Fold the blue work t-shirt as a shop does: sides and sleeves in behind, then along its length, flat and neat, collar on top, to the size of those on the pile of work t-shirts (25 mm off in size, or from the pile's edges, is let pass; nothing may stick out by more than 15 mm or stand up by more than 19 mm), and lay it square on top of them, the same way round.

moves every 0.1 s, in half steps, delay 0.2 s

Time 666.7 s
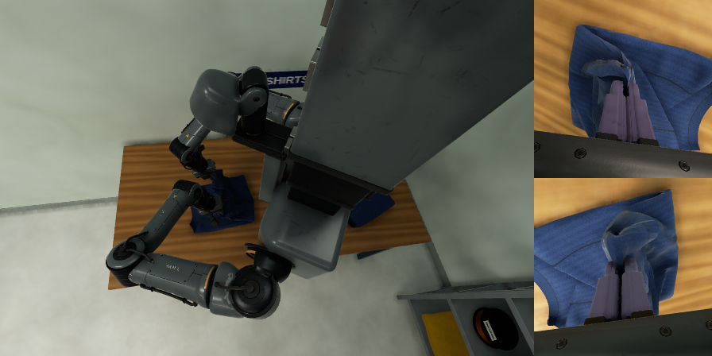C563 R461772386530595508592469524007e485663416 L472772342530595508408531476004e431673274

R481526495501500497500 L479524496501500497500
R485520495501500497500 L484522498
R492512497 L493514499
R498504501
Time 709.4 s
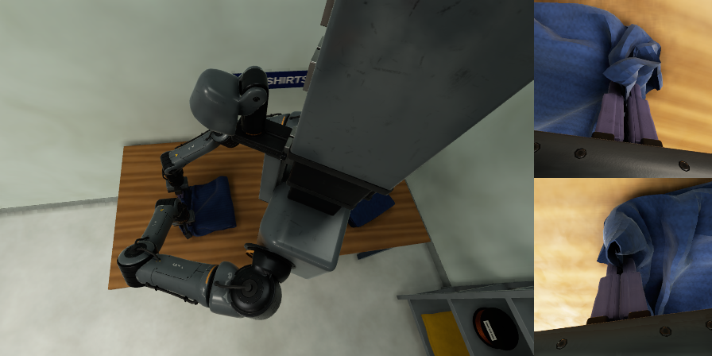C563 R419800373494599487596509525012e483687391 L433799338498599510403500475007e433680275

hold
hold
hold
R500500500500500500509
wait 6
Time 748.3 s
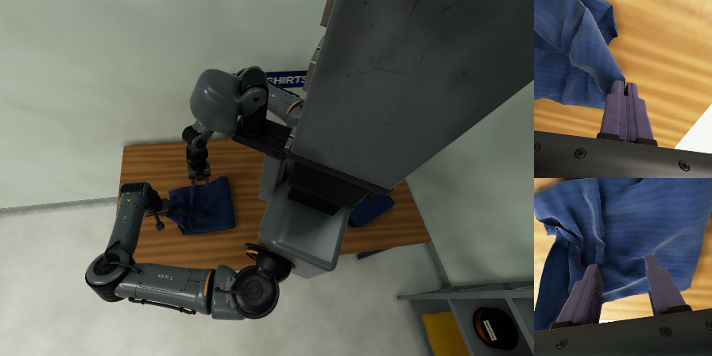C563 R446772376494598481596511526050e499668431 L414765338497599510403500475002e427662266

R454514504505502496500
R452516504505500496500
R452516504505500496500
R451516503503500497505
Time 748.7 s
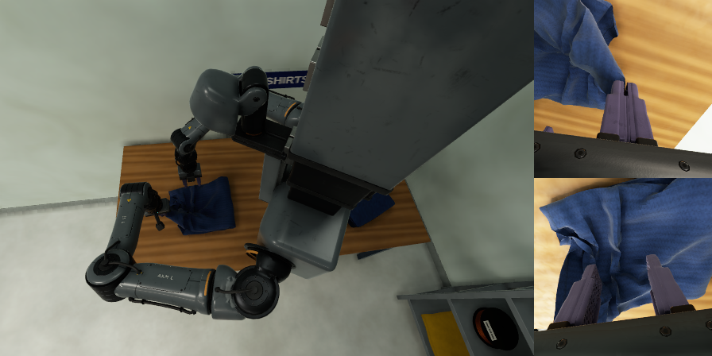C563 R435775377497599485596507525050e492670422 L414765338497599510403500475002e427662266

R452516504503500497500
R454516504505500496500
R458514502505500496500
R462512503503500497503
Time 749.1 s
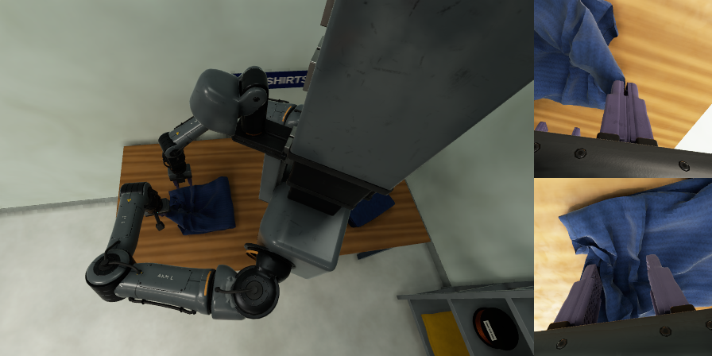C563 R425779378500599487597503526050e484672410 L414765338497599510403500475002e427662266

R467510505504502498500
R473508502504502498500
hold
R496500500
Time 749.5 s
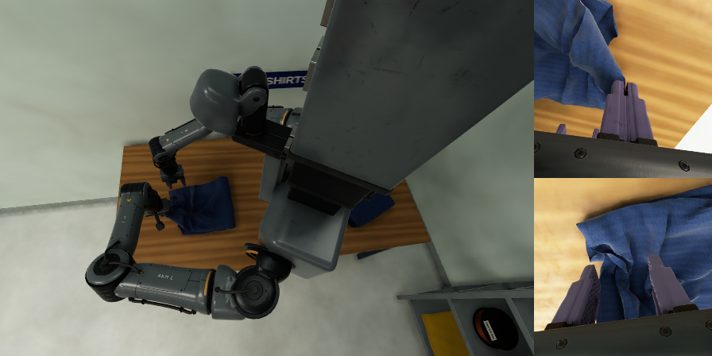C563 R418781378503599490597500525053e479675397 L414765338497599510403500475002e427662266

R499500503
hold
hold
hold
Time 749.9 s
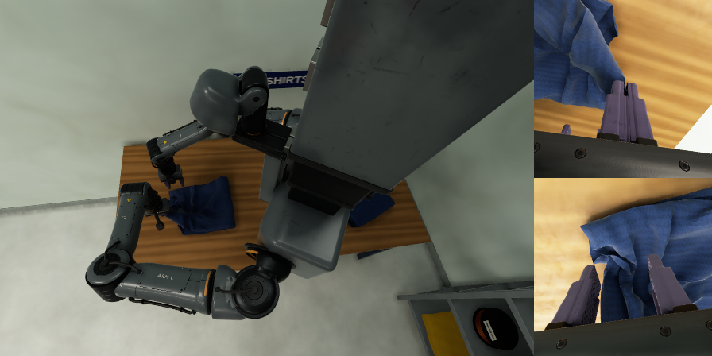C563 R417781378503599490597500525053e479675395 L414765338497599510403500475002e427662266

hold
R507498501500500500503 L494508500499500503500
R515496500499500503495 L487518501
R520496501 L484524502499498503500
R523496499499500503489 L481526501500498504500
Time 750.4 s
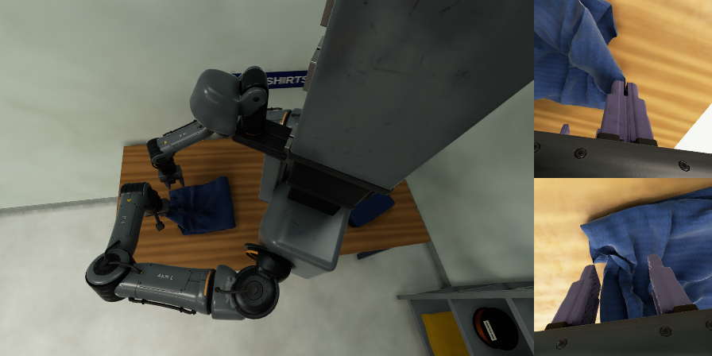C563 R418781378502599490597500525053e480674399 L413766338496599510403499475002e427663267

R524494496499500503500 L480530499500500504500
R527494498499500503496 L480532499498500505500
R530494499500500504500 L478534500498500505500
R532494498498498505496 L478536498499500507500
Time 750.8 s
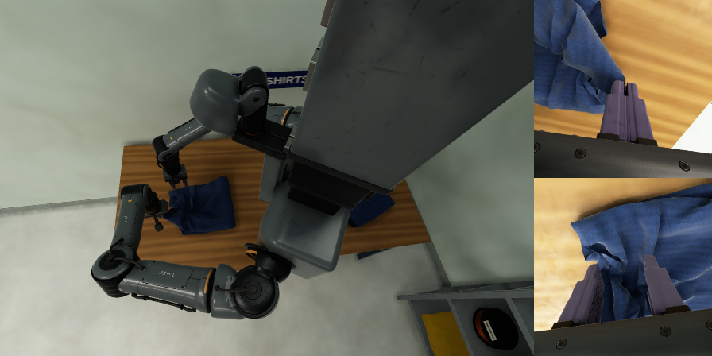C563 R423780378500599489597503525041e484673408 L409772338494599509403496475002e428667270

R532494498 L480540498499500507500
R532494500499500503496e521490535 L480542498
R532492498500500504500e523490536 L480540498498500505500
R532492498498500505496e523492534 L481542497499500507500
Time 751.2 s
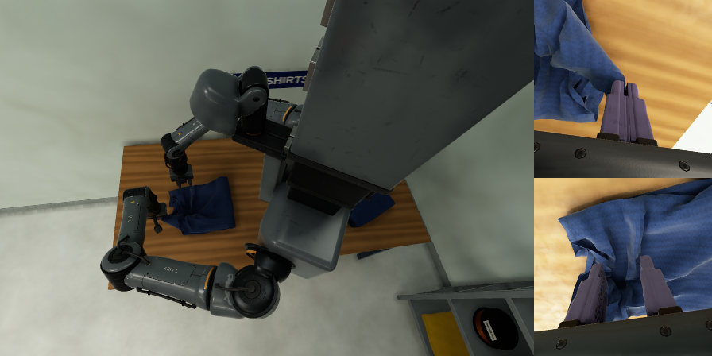C563 R430779378497599488597506525033e489672417 L404781337489599508404492475002e430672273

R532494500 L482542494499500507500
R532494498499500503496 L482542494499500507500
R529494497500500504500 L483542496499500507500
R528494499500500504497 L488542496500500506500
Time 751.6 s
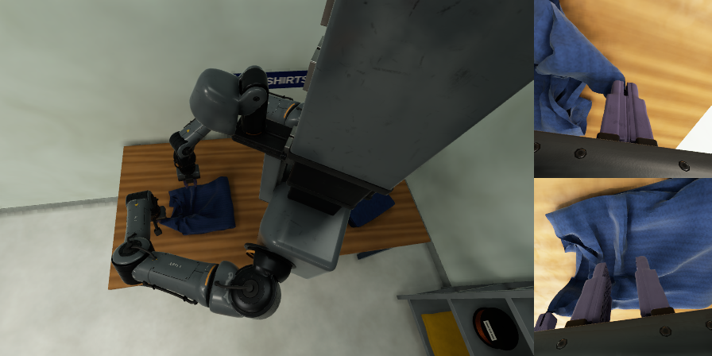C563 R437777378494599488596509525025e494670424 L400790337485599506404487475002e433678277

R528494499499500503500 L490540497500500504500
R524496496499500503500 L490538497500500504500
R519496499499500503500 L496536500
R517496499 L497536499
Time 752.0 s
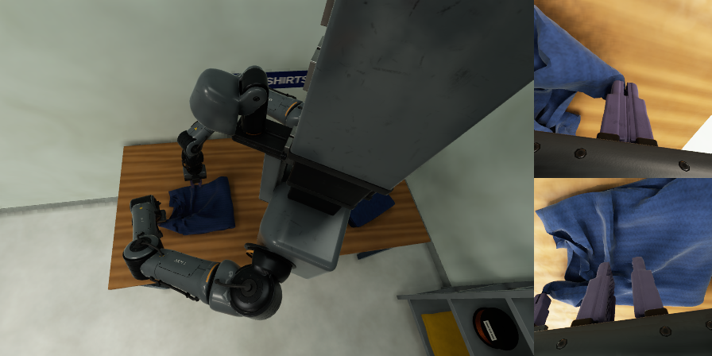C563 R443776377491599487596512525022e498670429 L397799336482598506405484475002e437684281

R509498501 L497532499
R502500499498500501503 L497528499498500501515
L497514499498500501509
L501504502
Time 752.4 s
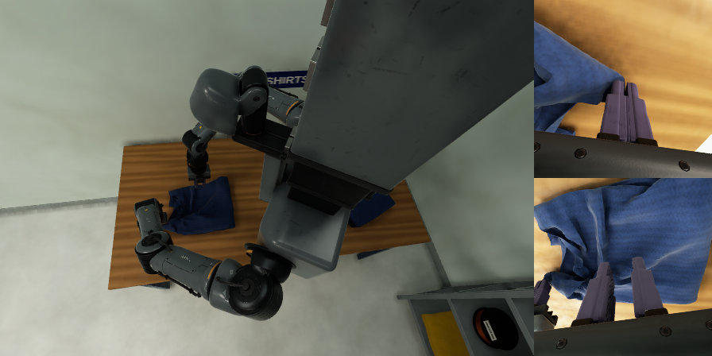C563 R446775377490599487596513525022e500670431 L397807336481598506405483475002e441690285

hold
R500500500500500500496
R501500502 L500500500
L500500500500500500511
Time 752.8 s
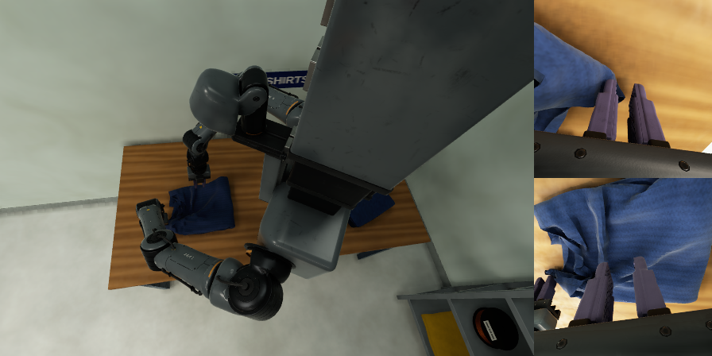C563 R446775377490598486596514525025e500670431 L396808336481598505405483475011e442690286

R500500500500500500505
hold
R500500500
hold
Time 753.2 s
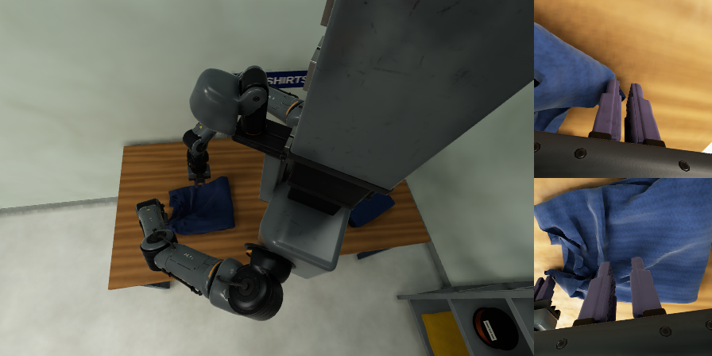C563 R446775377490598486596514525020e500670431 L396808336481598505405483475011e442690286

hold
L499498498500500500503
L494488496e489484494
L491478493502498499503
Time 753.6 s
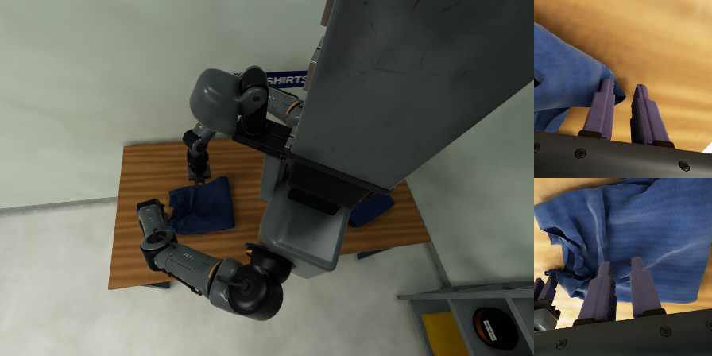C563 R446775377490598486596514525020e500670431 L396808336481598505405483475025e442690286

L491470493501500497500
L494466490500500496504
L495466489500500496500
L499466487500500496504
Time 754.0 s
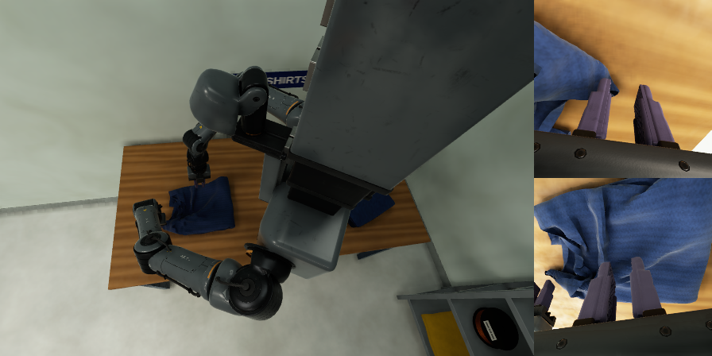C563 R446775377490598486596514525020e500670431 L395802334482598506405484475032e437685282

L505466487502500495500
L510466487502500495504
L515468485501500493500
L523468486501500493503
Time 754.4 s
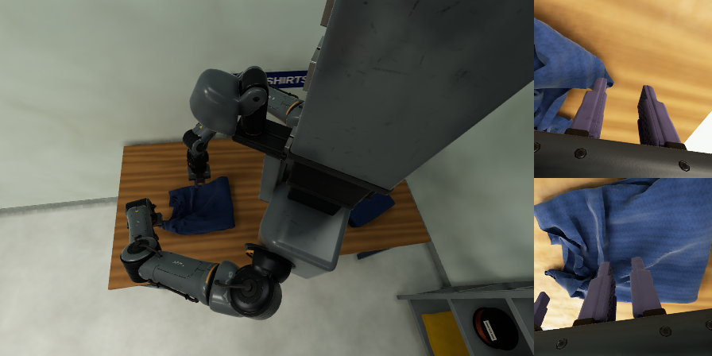C563 R446775377490598486596514525020e500670431 L395795331485599507404487474040e433679274

L530470488501500493500e485472469
L534472488501500493503
L539474489501500493500
L540478488501500493500
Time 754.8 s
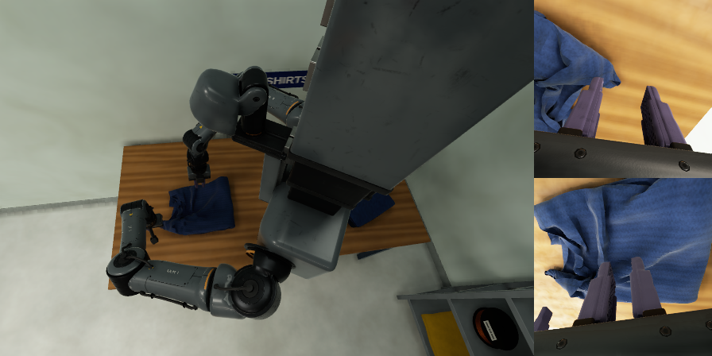C563 R446775377490598486596514525020e500670431 L401788329490599508404492475046e429673267

L543482489501500493500
L542484491501500493504
L538488493
L534490493500500496500
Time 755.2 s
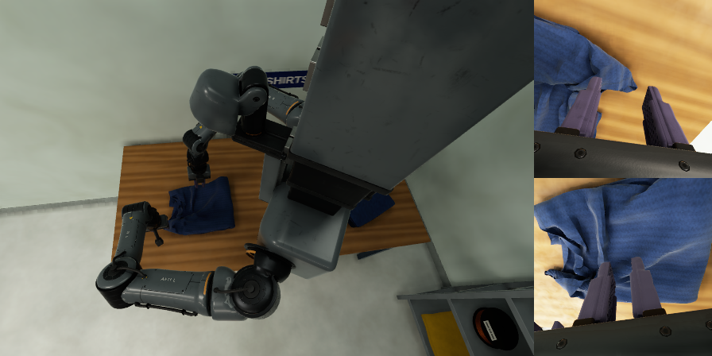C563 R446775377490598486596514525020e500670431 L410783326495599509403497474050e428671260

L521494498
L506498500
hold
hold
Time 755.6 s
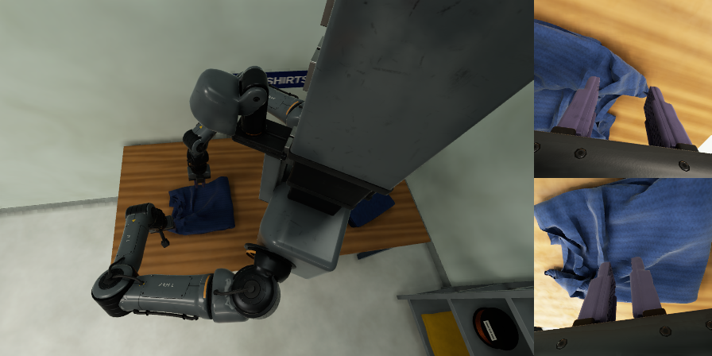C563 R446775377490598486596514525020e500670431 L416781325497599510403500474050e428670258

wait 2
R502500499 L504500498 B501501499
R504500498502498499500 L506500498 B503502498
R506500498 L507500495e498492496 B504502497
R506498498 L507500497500498500500 B504502497
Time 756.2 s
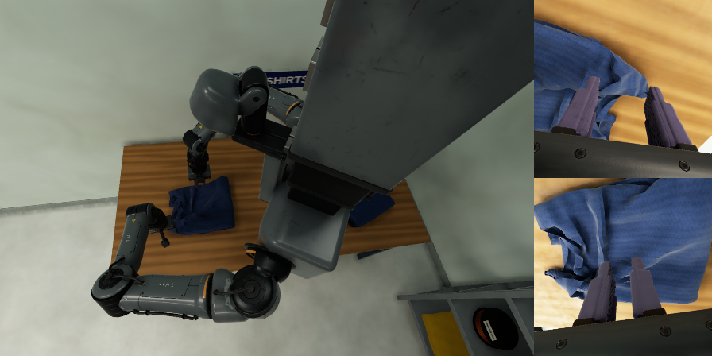C563 R446775377490599486596514525020e500670431 L416781325497600510403500474050e427671258

R510500498500498500500 L512500497 B505503496
R511502495 L515502494500498500500 B506504495
R508500494498498501500 L514500492 B507504495
R511500495 L516500491500498500500 B508505494
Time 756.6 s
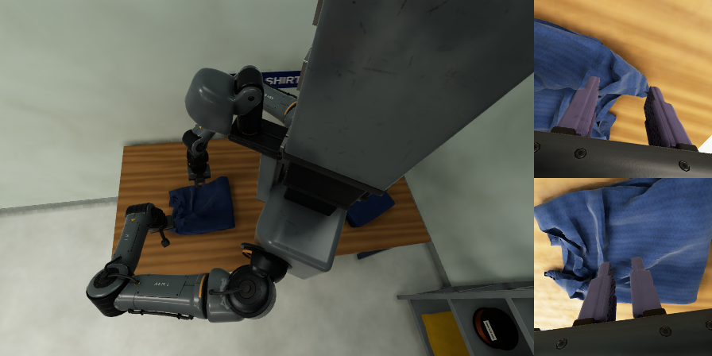C563 R447775377490599487596513525020e499670432 L416781325497599510403500474050e424670258

R514500497500498500500 L519500492500496500500 B508505493
R514500492500496500500 L520500490 B509506493
R517500493500496500500 L522500491500498500500 B510506493
R517500493500496500500 L522500491500496500500 B511507492
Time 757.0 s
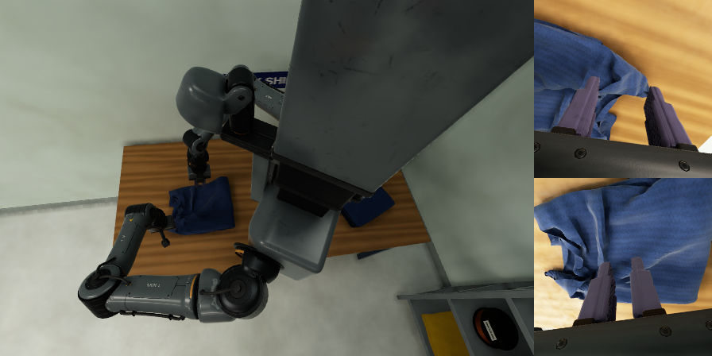C563 R446775377489598486596514525020e499670433 L416781325497599510403500474050e419670257

R517500495 L524500490 B511507491
R519500492500496500500 L523500488500496500500 B511507491
R520500492 L526500489 B512507491
R520500492500496500500 L529500490500496500500 B513508490
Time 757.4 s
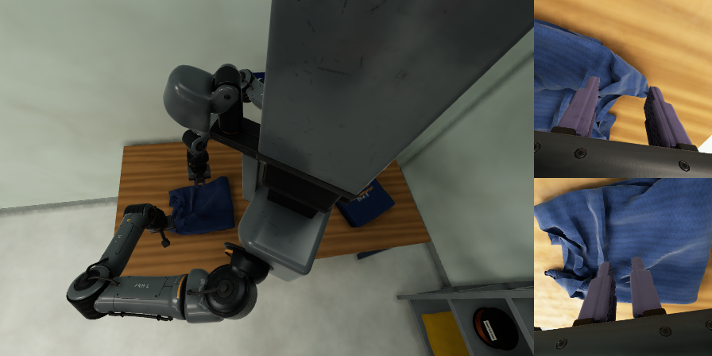C563 R446775377489598486596514525020e498670434 L416781325497599510403500474050e412671257

R520500492500496500500 L528500489 B514508489
R521500494500496500500 L529500486500496500500e499498492 B514508489
R523500493500496500500e504494505 L530500488500496500500 B514509490
R523500493500496500500 L530500488500496500500 B514509490
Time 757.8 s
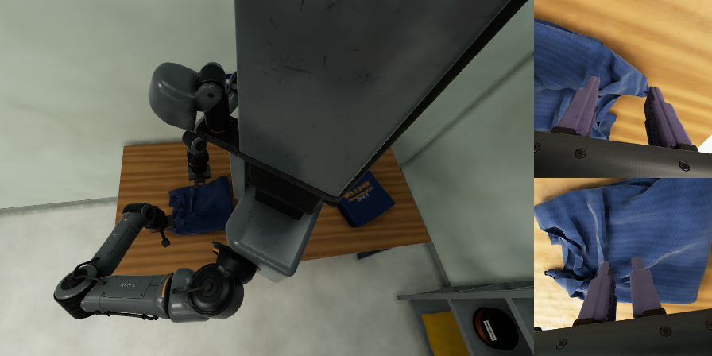C563 R446775377489598486596514525020e497671436 L416781325497599510403499475050e403672258

R521500489500496500500 L531500485499496498500 B514509489
R522500491500496500500 L531500487499496498500 B514509489
R523500493500494500500 L531500487500496500500 B514509489
R523500493 L529500486500496500500 B514508489
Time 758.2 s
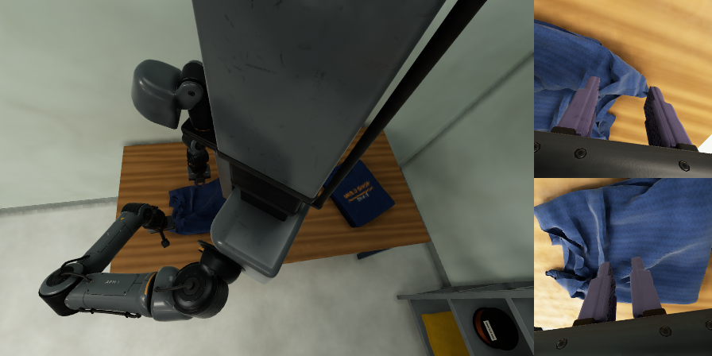C563 R446775377489598486596514525020e495670437 L416781325497599510403500475050e395673260

R525500492500496500500 L531500487500496500500 B514508489
R523500493502496499500 L531502487500494500500 B514509489
R522502491500496500500 L529502486 B514509489
R521502489499496498500 L527500487500496500500 B514508489
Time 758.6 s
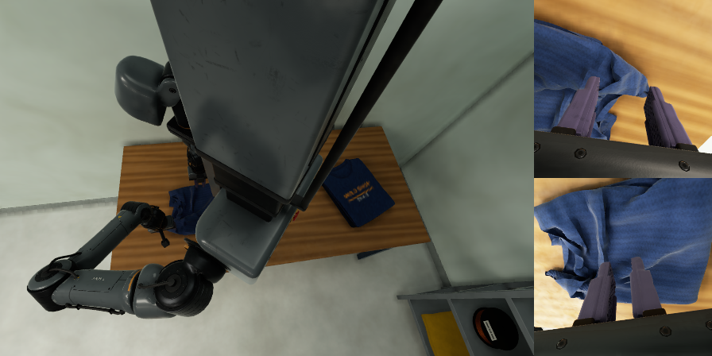C563 R447775377489598487596514525020e494670438 L416781326497599510403500475050e386675262

R521500494499496498500 L529500490500496500500e502502504 B513508490
R519500494500496500500 L528500489500496500500e502502506 B513508490
R520500492500496500500 L527500487500496500500 B512508491
R519500492500496500500 L528500489 B512507491
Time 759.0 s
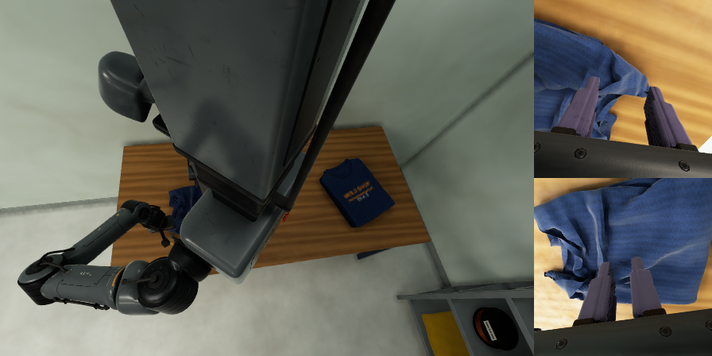C563 R446775377490599486596514525020e493671439 L416781326497599510403500475050e379676266

R519500492500496500500 L524500490500496500500 B511507491
R517500493 L522500491 B511507492
R515500494500498500500 L520500490500498500500 B510506493
R515500494500496500500 L520500492500498500500 B509505493
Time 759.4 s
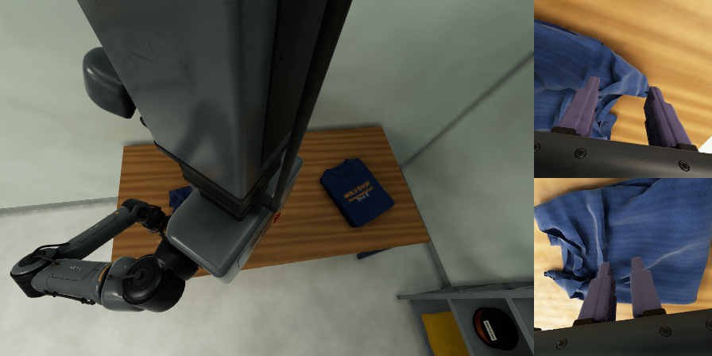C563 R446775377489599487596514525020e492671440 L416782326497599510403500474050e372678270

R516500496 L521500494500496500500 B508505493
R514500497500498500500 L519500492 B508505494
R509500496 L514500492 B507505495
R507500497500498500500 L511500495500498500500 B506504495
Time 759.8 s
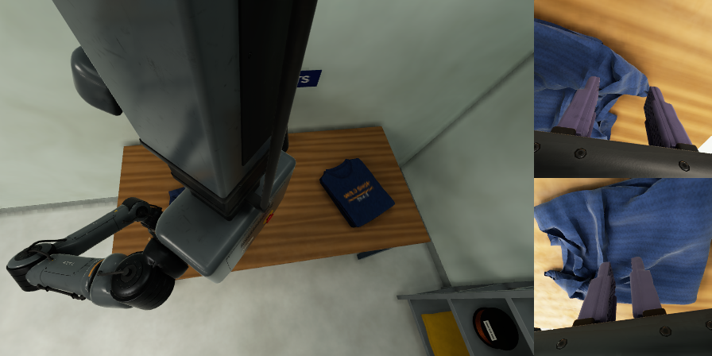C563 R447775377490599487596514525020e492671440 L416782326497599510403500474050e368679273

R509500496 L511500495 B505503496
R507500497500498500500 L509500496 B504502497
R506500498 L507500497 B503502497
L506500498 B503502498
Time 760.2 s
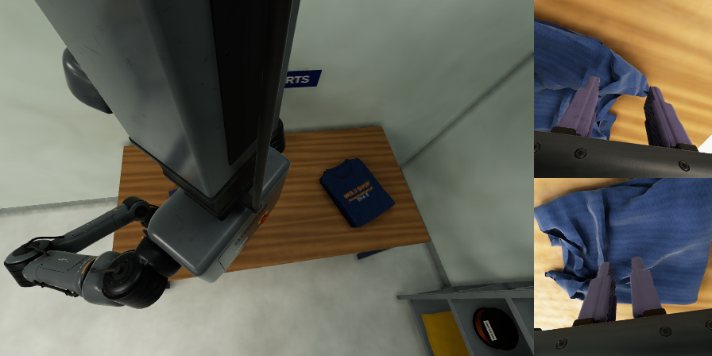C563 R446775377489599487596514525020e492672441 L416781326497599510403500475050e365680275

R502500499
hold
R502500499 L502500499
hold
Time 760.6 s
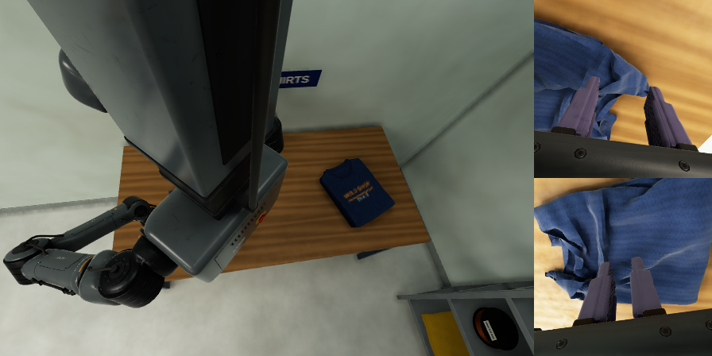C563 R446775377489599487596514525020e492672441 L415781326497599510403499475050e364681276

L500500500500498500500
hold
hold
R504500498500506500504 L503502501500500500503
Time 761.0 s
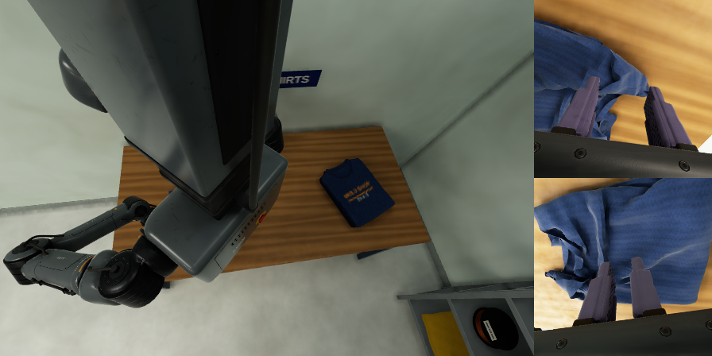C563 R446775377489599487596514525020e492672441 L416781325497599510403500474050e364681276

R508502494501514497508 L504504505500500500496
R510502494501520497500 L507506506
R510502494501520497513 L506506508497500499493
R513504495500522496500 L508508510
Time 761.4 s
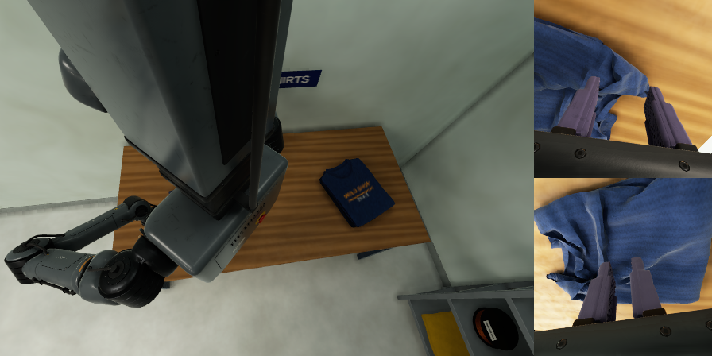C563 R447775377489599488598513518020e492673441 L416782326497599510403500474052e365682277

R515506494500524496506 L508508510498500501492
R516506491500526496500 L507508508
R516508491502528495505 L508508510499500498496
R514508492502530495500 L510508509499500498500
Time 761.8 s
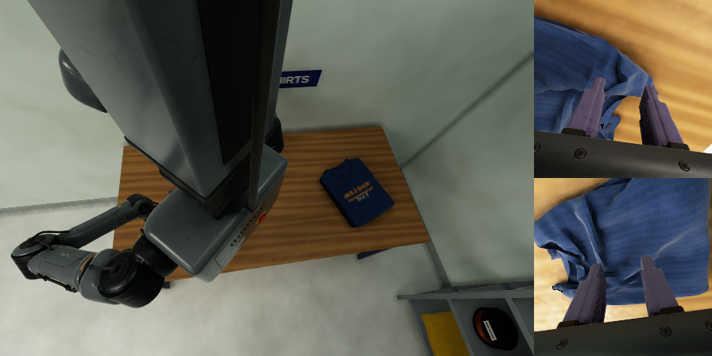C563 R450776375490599490600510501039e492675440 L418784328497600508403499474039e366683281

R513510490501530497506 L510510509497500499497
R516512491502530495500 L511510511
R518512491502532495506e488514492 L512510513498500501496
R515514489502534495500e490516491 L509510511498500501500
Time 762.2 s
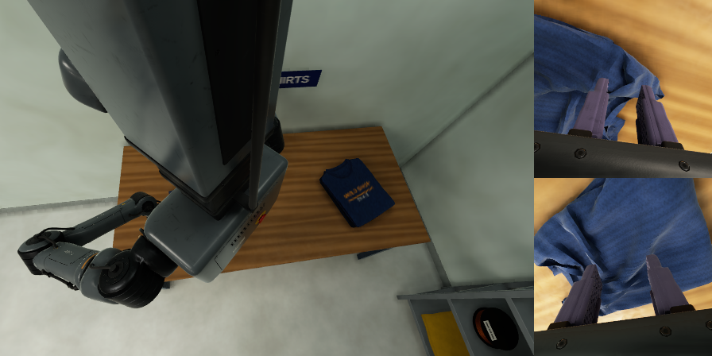C563 R454778373492599493597507478050e491679438 L420786330498600507403500474032e368685284

R517514493502534495505e494518490 L511510511497500499496
R516516491500534496500e496516491 L511510511
R516518491500534496505e495518489 L511512511497500499496
R516518491502534495500e495522487 L511512511
